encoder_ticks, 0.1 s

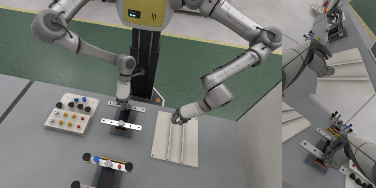R joints 83 28 -121 122 23 -75 135, 497 1 102, -1 1 -100, 100 5 -1, 20, tips 15 30 134, 26 68 136, 6 65 134, -11 47 60. L joints 36 73 -55 116 87 -43 -27, 540 295 134, 0 0 -100, -37 93 0, 40, tips 14 -23 134, 26 -79 135, 7 -79 135, -11 -43 71. Torso joints 891. Base. Camera 968 138 860, -59 -8 -80, -20 98 5
2996,2371,677,3441,2313,1191,3587,20,15,30,134,26,68,136,6,65,134,-11,47,60,2455,2883,1425,3370,3038,1563,1742,40,14,-23,134,26,-79,135,7,-79,135,-11,-43,71,891,0,0,2048

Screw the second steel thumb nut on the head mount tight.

2959,2304,772,3407,2502,998,3754,5,16,49,128,24,58,133,6,60,131,-11,47,60,2455,2882,1424,3368,3039,1564,1740,40,14,-23,134,26,-79,135,7,-79,135,-11,-43,71,891,0,0,2048
